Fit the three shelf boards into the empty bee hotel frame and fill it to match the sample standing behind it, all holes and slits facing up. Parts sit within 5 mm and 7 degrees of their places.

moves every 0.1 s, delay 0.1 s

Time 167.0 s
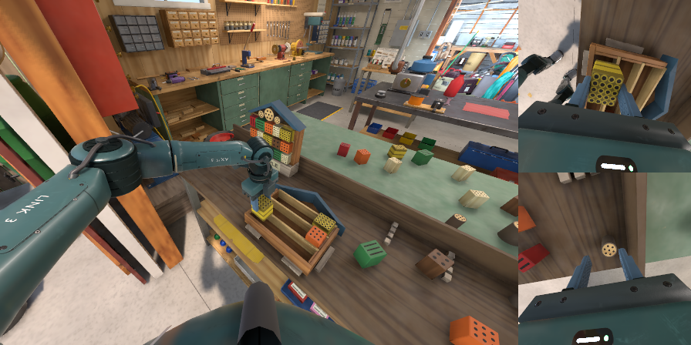C540 R673622286500600500569500572050e636537228 L501619350504600504570495571047e437547310 E500540

R500501500
R500500500
hold
L499502500
L498504500501500499500
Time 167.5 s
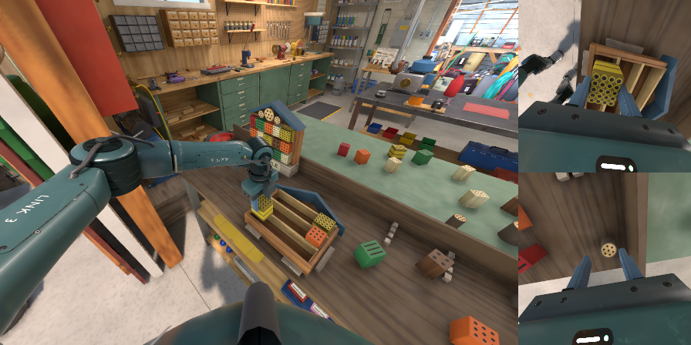C540 R673623286500600500569500572050e636537228 L501619350504600504570495571047e437547310 E500540

L497505500
L497505500
L499505500
L500505500501500500500
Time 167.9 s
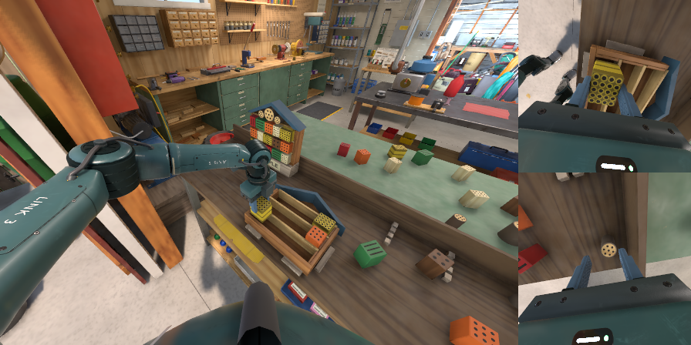C540 R673623286500600500569500572050e636537228 L500622350505600505570493571047e436549310 E500540

L499504499
L498503499500500500500
L499504500
L500505501499500501500
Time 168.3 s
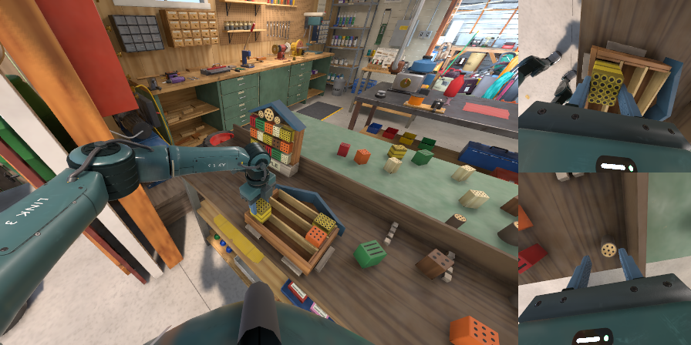C540 R673623286500600500569500572050e636537228 L500623350505600505570493571047e435549310 E500540

L500506501498500502500
L500505501498500502500
L500505501498500502500
L500506501
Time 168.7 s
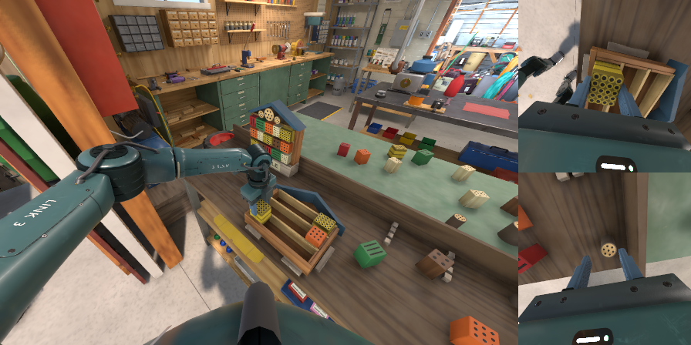C540 R673623286500600500569500572050e636537228 L500626350502600503570497572047e438551310 E500540

L500506501498500502500
L500505501
L500505501499500501500
L501506501
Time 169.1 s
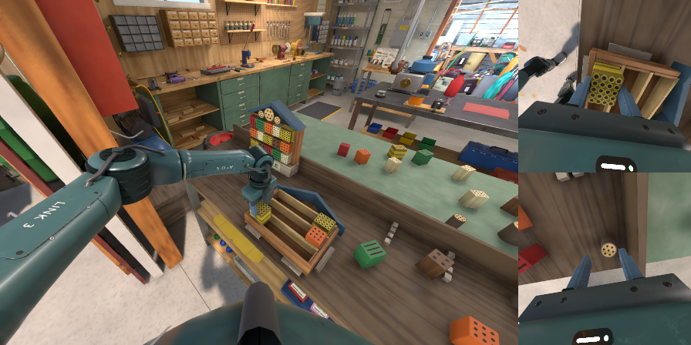C540 R673623286500600500569500572050e636537228 L500628351500600501570500572047e441552310 E500540

L501506500
L500506500
L500506500
L500506501
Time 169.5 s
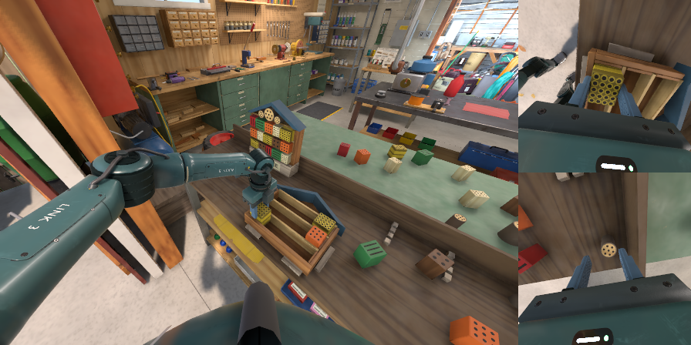C540 R673623286500600500569500572050e636537228 L500631351500600500570500572047e442554309 E500540

L500505500
L500505500
L500505500
hold
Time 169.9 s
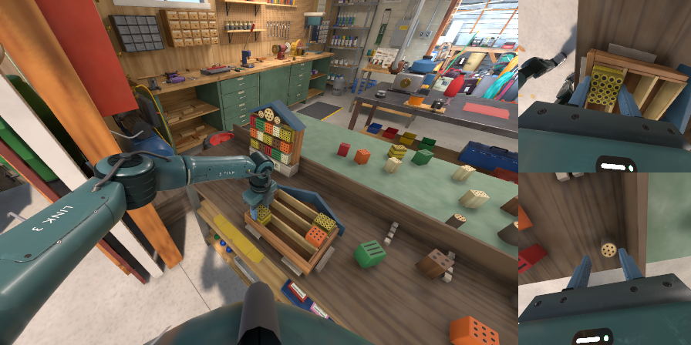C540 R673623286500600500569500572050e636537228 L500633351500600500570500572047e442555309 E500540

hold
L500500500
hold
hold
hold
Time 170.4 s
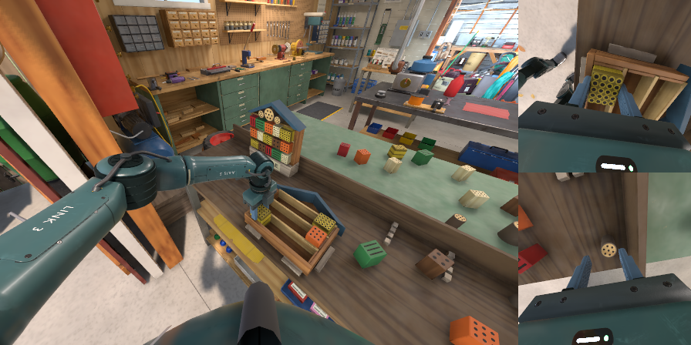C540 R673623286500600500569500572050e636537228 L500632351500600500570500572047e442555309 E500540

R504505502500499500500 L500500500500500500515
R507511503 L500500500500500500510
R506520502
R502524501
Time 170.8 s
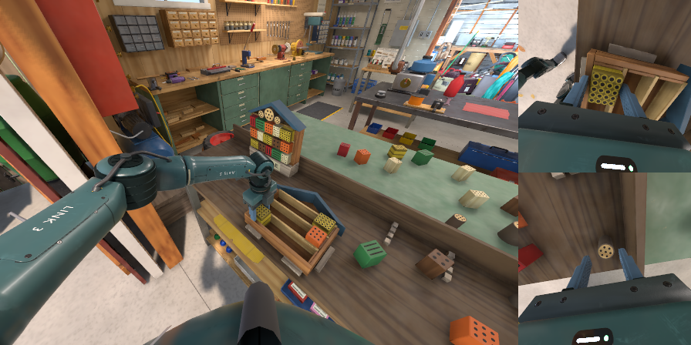C540 R675627287500600500568500573050e636539232 L500632351500600500570500572057e442555309 E500540

R500521500 L500494500
R500515500500500500460 L500487500
R500508500500500500460 L500478500
R500502501500500500460 L498472499
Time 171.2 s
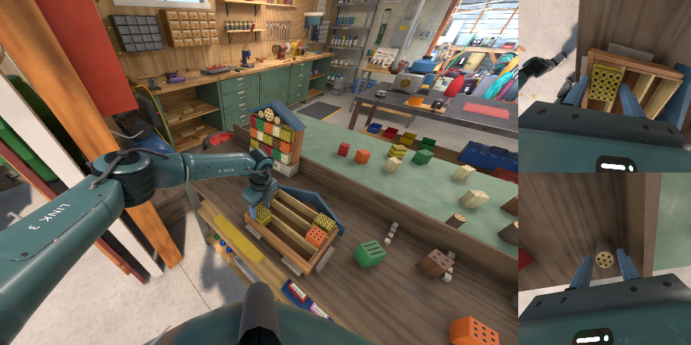C540 R675634287500600500568500573035e636541235 L500628351500600501570500572057e441552310 E500540

R500499500500500500465 L489469495
L479470489
L466477483
R500498500 L458485478
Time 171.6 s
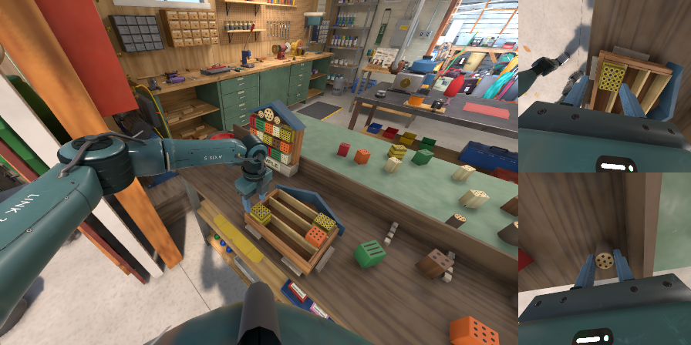C540 R675634287499600500568500573033e636541235 L492616347500600501570499572057e429545309 E500540

R500492500 L453490476
R500482500 L453491476
R500470499 L453491476
R500461499 L453490476
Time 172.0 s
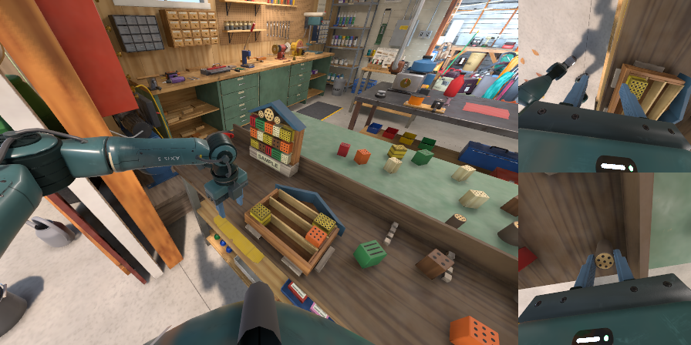C540 R675627287500600500568500573033e636539232 L473611336500600501570499572057e408541302 E500540

R499455500 L453490476
R496455502 L453490476
R485462508 L453490476e461491466
R472473516 L454490476499500501500
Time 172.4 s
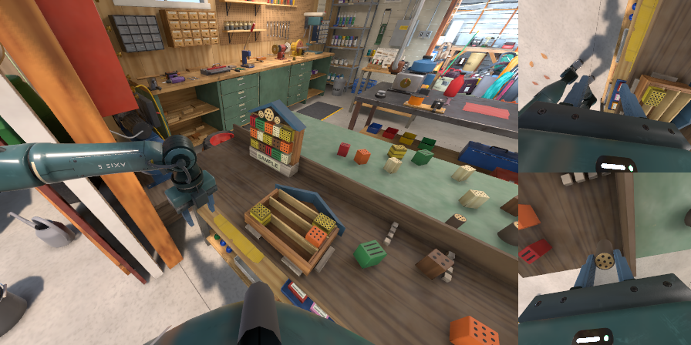C540 R672609289500600500568500573033e635535226 L454607326501600501570499572057e390538289 E500540

R461485523 L454491476
R454495527 L455491477
R451500529 L462492481
R451500528 L472494486
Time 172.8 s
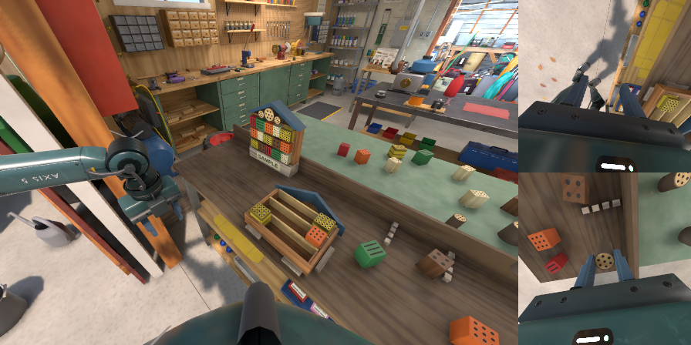C540 R654605299500600500568500573033e636536228 L436603316500600500570499572057e377537272 E500540

R451500528 L486497492
R451500529
R451500529
R451499528500501500500
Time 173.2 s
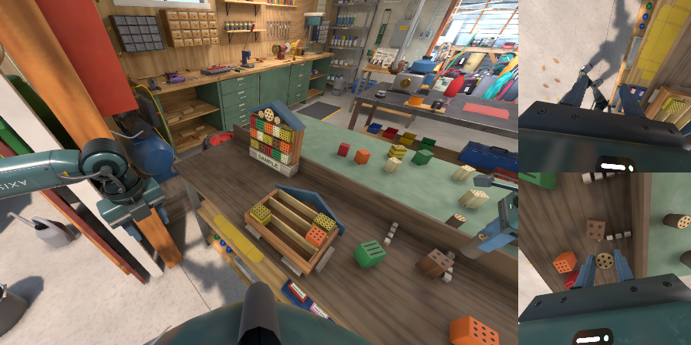C540 R633605311500600500568500573033e636540237 L432602314500600500570500572057e374537268 E500540

R451499528
R451500528e496512534 L499500500
R451500528e493510537
R451499529e490509540
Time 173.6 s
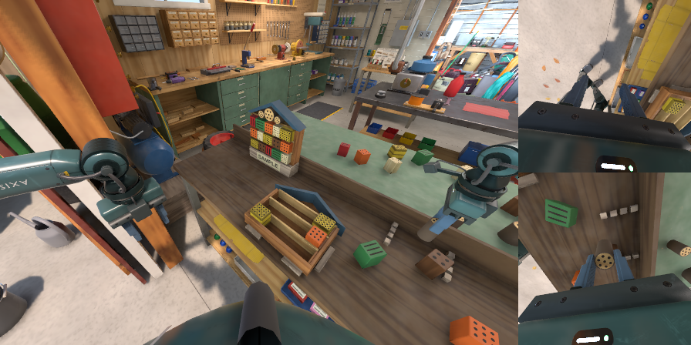C540 R612605322500600500569500572033e634545251 L432602314500600500570500572057e374537268 E500540

R450499529
R451500528
R452500527
R451499528
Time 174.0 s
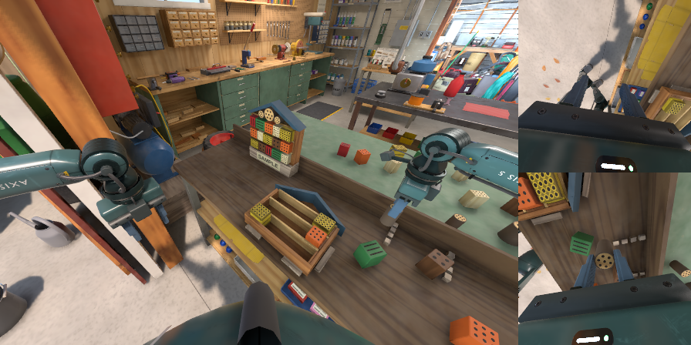C540 R591605334500600499569501572033e627549268 L432602314500600500570500572057e374537268 E500540

R451499529
R450500529
R451500528501501500500
R452500527
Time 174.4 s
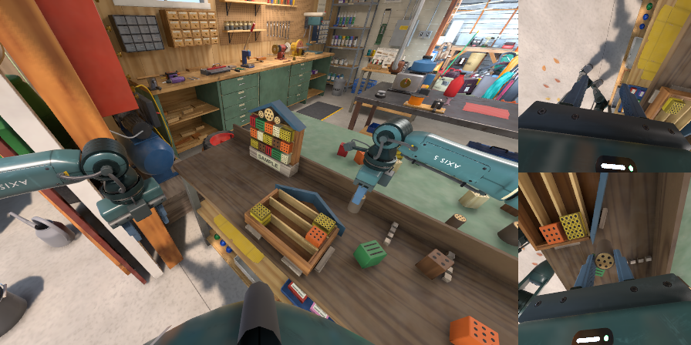C540 R570605346500600500569500572033e615552285 L432602314500600500570500572057e374537268 E500540

R458502524
R465507520
R478516512
R490522505
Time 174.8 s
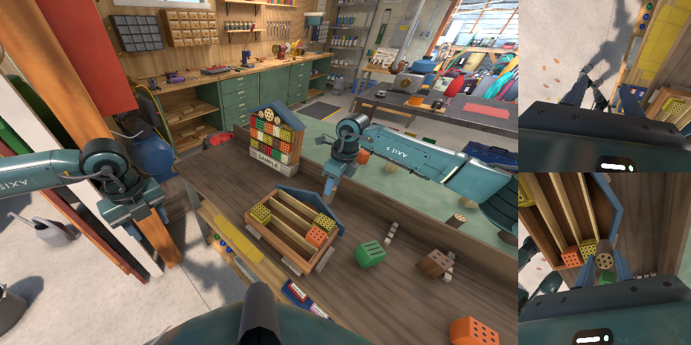C540 R556608354500600500569500572033e603555295 L432602314500600500570500572057e375537268 E500540

R498516502
hold
hold
hold
R500501500
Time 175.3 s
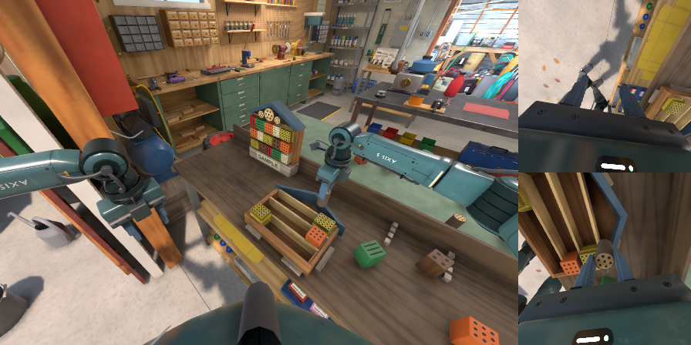C540 R555612355500600500570500572033e602556296 L432602314500600500570500572057e374537268 E500540

R500504500500501500500
R501506500
R501506501500502501500
R501505501
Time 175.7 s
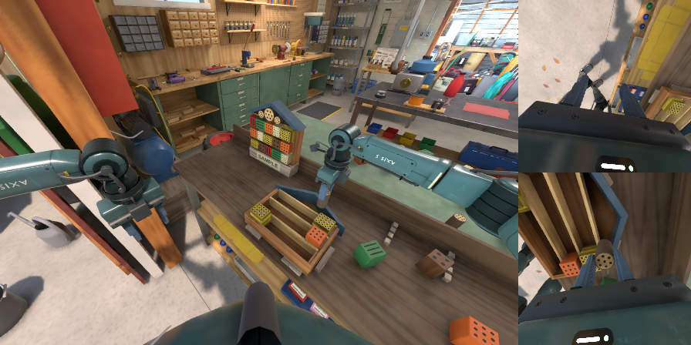C540 R555614355499600500571500571033e602557295 L432602314500600500570500572057e374537268 E500540

R501505501
R500506501500501500500
R500506500
R500506500
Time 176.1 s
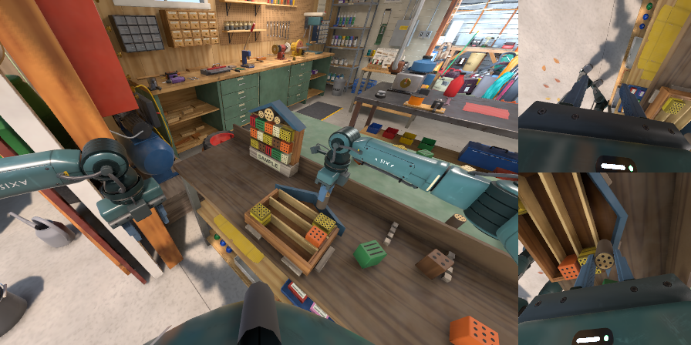C540 R556617355499600500572501570033e602558295 L432602314500600500570500572057e374537268 E500540

R500506500
R500506500
R500506500
R500505500
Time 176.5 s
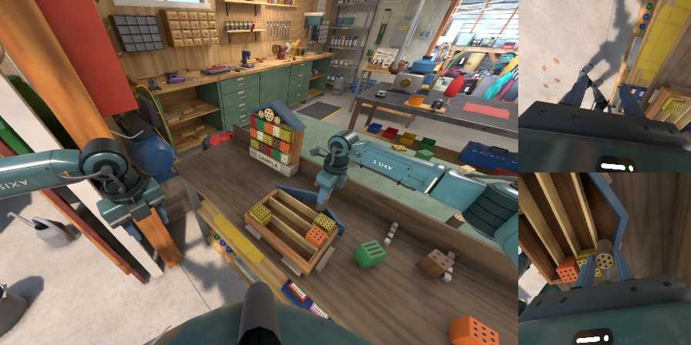C540 R556619355499600500572501570033e601559295 L432602314500600500570500572057e374537268 E500540

R500505502
R501505503
R500505502
R500505500
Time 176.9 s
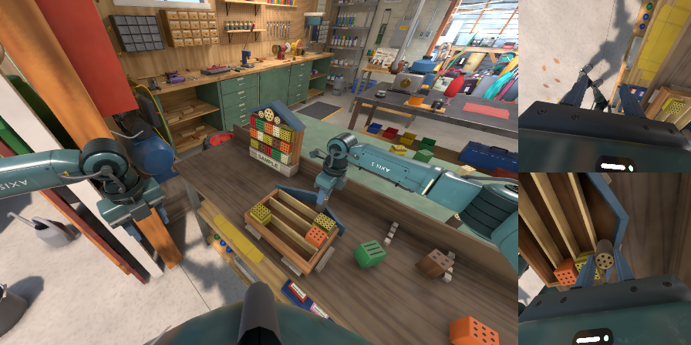C540 R556621356499600500572501570033e601560295 L432602314500600500570500572057e374537268 E500540

R500506499
R500506500
R500506500
R500506500
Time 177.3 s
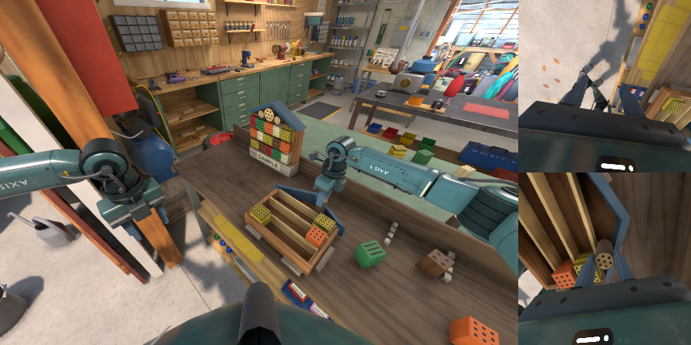C540 R556624356499600500572501570033e600561295 L432602314500600500570500572057e374537268 E500540

R500506500
R500505500
R500505500
R500506500
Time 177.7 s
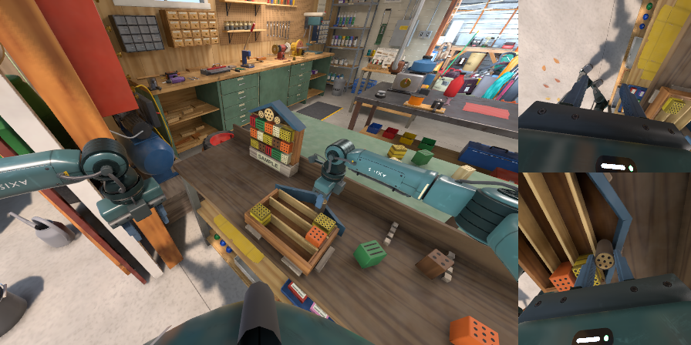C540 R556626356499600500572501570033e600562295 L432602314500600500570500572057e374537268 E500540

R500506500
R500506500
R500506500
R500506500
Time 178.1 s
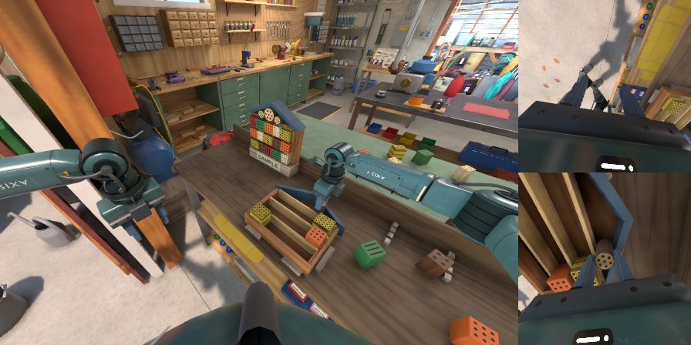C540 R556629356499600500572501570033e600563295 L432602314500600500570500572057e374537268 E500540

R500506500
R500505500
R500505500
hold
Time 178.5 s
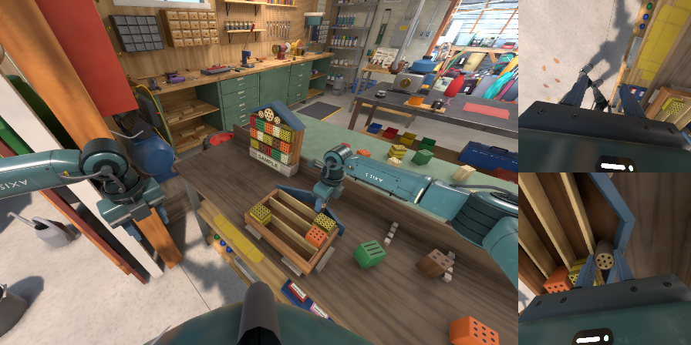C540 R556631356499600500572501570033e599564295 L432602314500600500570500572057e374537268 E500540

R500502500
hold
hold
R500500500
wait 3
R500500500500500500514
R500500500500500500510
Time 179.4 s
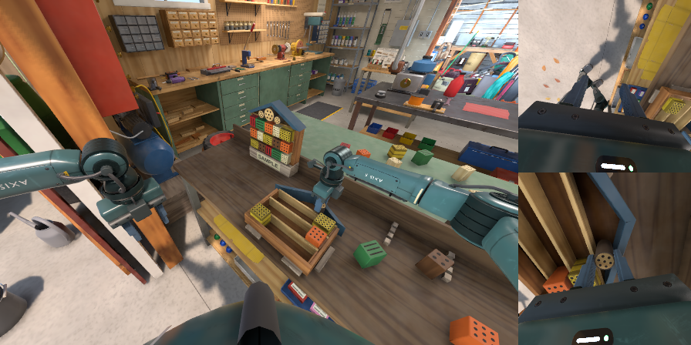C540 R556631356499600500572501570033e599564295 L432602314500600500570500572057e374537268 E500540

hold
hold
R500499500
R500493500
R500485500
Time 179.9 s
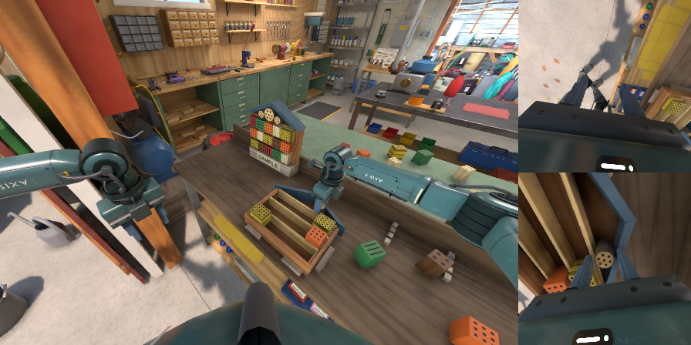C540 R556631356499600500572501570043e599564295 L432602314500600500570500572057e374537268 E500540

R500476500
R501471496
R505469486
R509472473
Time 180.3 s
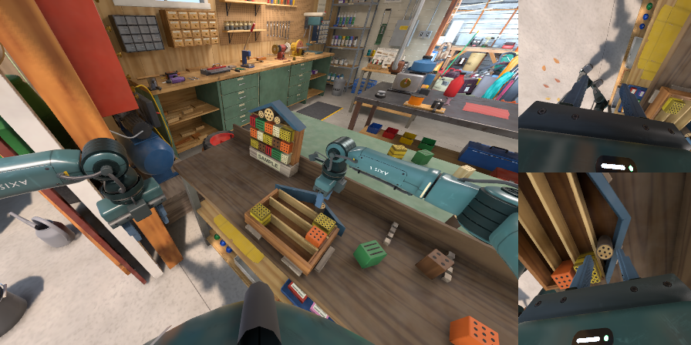C540 R556620355499600501572500570043e603559294 L432602314500600500570500572057e374537268 E500540

R513476462
R515481456
R515483452
R515483452499500499500
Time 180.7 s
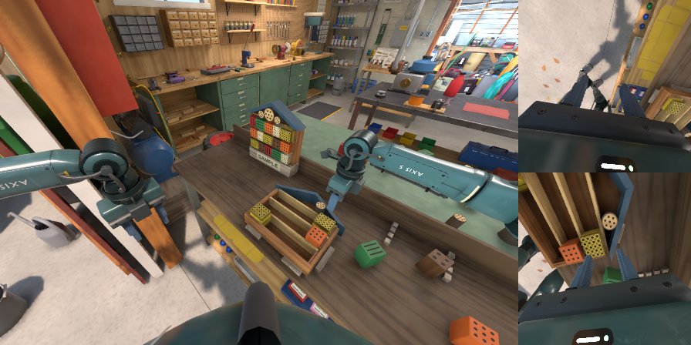C540 R562611339499600501572500570043e616555283 L432602314500600500570500572057e374537268 E500540

R516483452
R515484455
R512488463
R508492473
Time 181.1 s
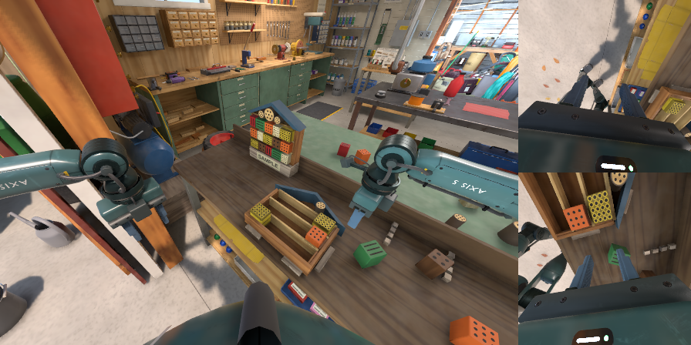C540 R568603320500600501572500570043e626551270 L432602314500600500570500572057e374537268 E500540

R504496487
R501499496
hold
hold
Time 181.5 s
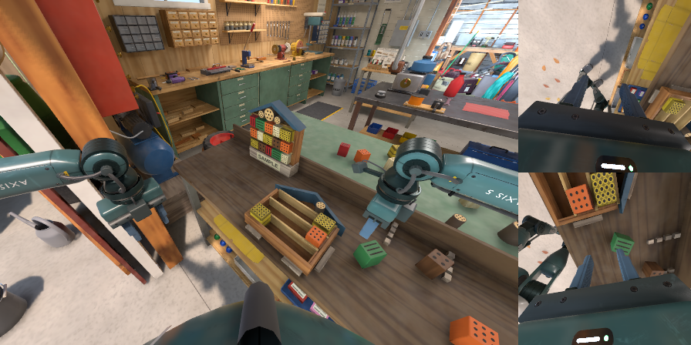C540 R569602315500600500572500570043e628550267 L432602314500600500570500572057e374537268 E500540

B500500499
B498498494
B495495485
B492492475
B490489466
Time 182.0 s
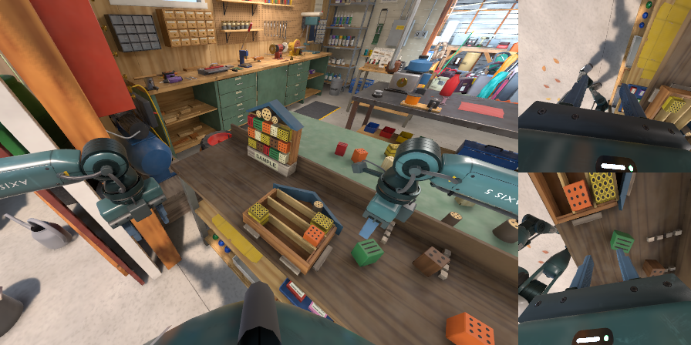C540 R569602315500600500572500570043e629550265 L432602314500600500570500572057e376537269 E500540

B487486457
B484483448
B481481440
B479479435
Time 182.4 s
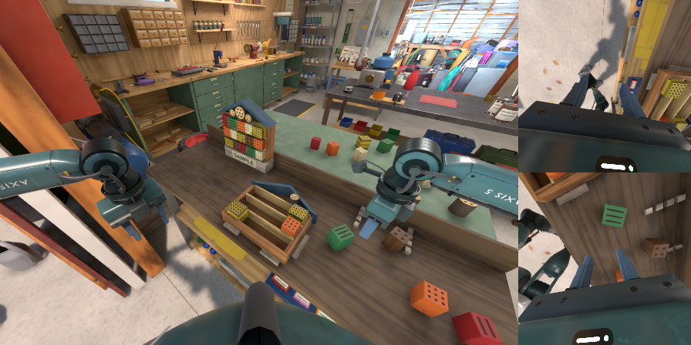C540 R569602315500600500572500570043e630550263 L432602314500600500570500572057e377537270 E500540

B477478428
B476476423
B475476420
B473474417
